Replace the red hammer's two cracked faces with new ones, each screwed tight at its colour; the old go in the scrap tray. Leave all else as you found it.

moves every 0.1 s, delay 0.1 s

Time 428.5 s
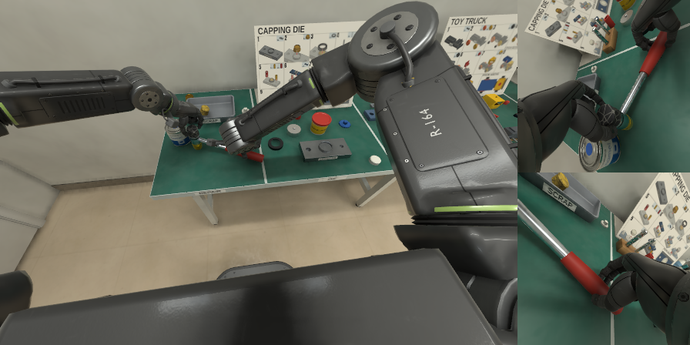C557 R492619347500600500524500597023t513521604i521557605m505557605r491536547l482535542e548531317 L448602359483599503431490428024t512486604i513436605m506462553r492464547l482465543e395534285

L502499500491565500500e520531523
L502499499491562500500t500501500i500499500m500500501r500500501l500500501
L503498499492556500500t501502500m500501505l500500502
L503498499494543500500t501503501i500498501m500502506r500503503l500502504
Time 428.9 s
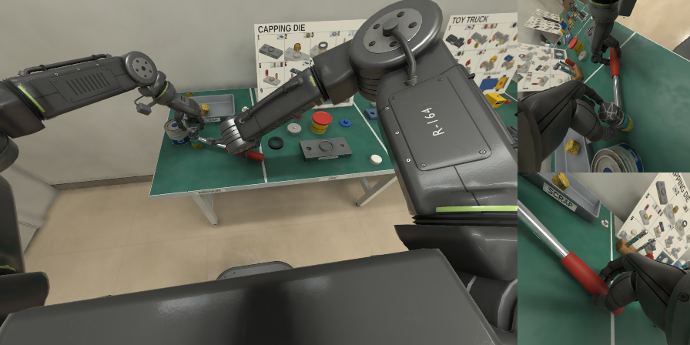C556 R492615347500600500522500597023t513521604i520556605m505557605r491536547l482535542e549528318 L447598358484599504402484486024t512486604i513436605m506462553r492464548l482465544e400539288

L502499499496527500500m500501506r500502504l500501503
R501501500 Lm500500505r500501503
Lr500500502l501501503
Lt500494500i499505500r500500504l501501503
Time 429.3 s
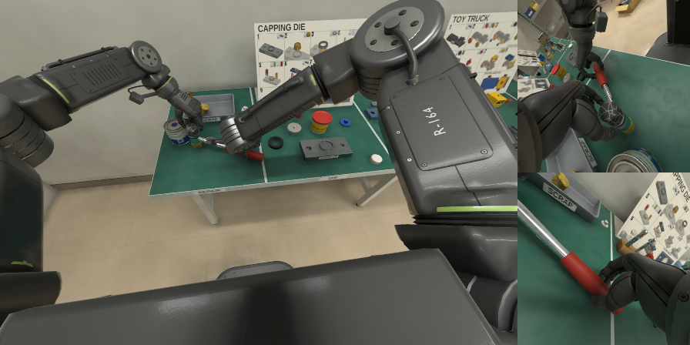C556 R492614347500600500522500597023t513521604i521556605m505557605r491536547l482535542e549527318 L448597358486599504403485517027t512488605i513434606m506464561r492466552l482466547e407542294

hold
Li500506500
R501502499 L501499499t500495500i500507500
Lt500496500i500505500
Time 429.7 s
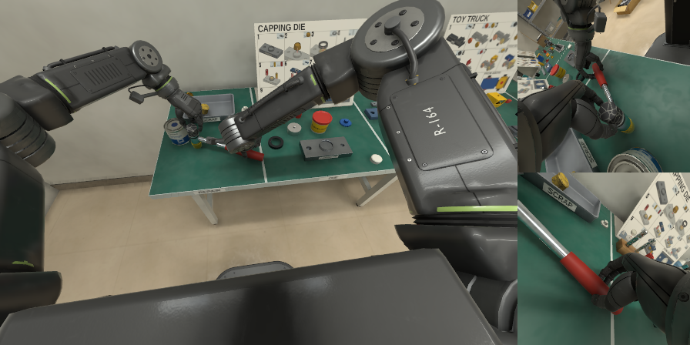C556 R492614347500600500522500597023t513521604i521556605m505557605r491536547l482535542e549527318 L448597358485599504403485518019t513483605i512439606m506464562r492466555l482467550e408542294

Lt500498500i500502500
L500500499501494500500t500495499i501508498
L500500499502483499500t501490498i502513497m500500498r500500498l500500498e488494492
R501501500 L500500499505469499500t501488497i502514496m500500497
